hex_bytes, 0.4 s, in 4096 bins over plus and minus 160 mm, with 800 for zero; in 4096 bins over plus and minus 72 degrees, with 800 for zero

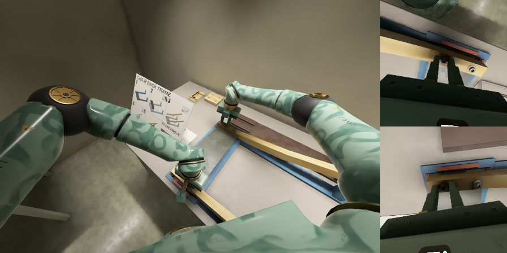R 202 538 502, 0 100 0, 83 0 -56, 24. L 3 537 163, 0 100 -1, -82 0 57, 19. Base. Head -14 49. Camera 606, 0 75 66, 100 0 0

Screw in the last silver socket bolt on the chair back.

8048137237FC812620C7E8087FF7FD8037FF4A7D39800800800800800
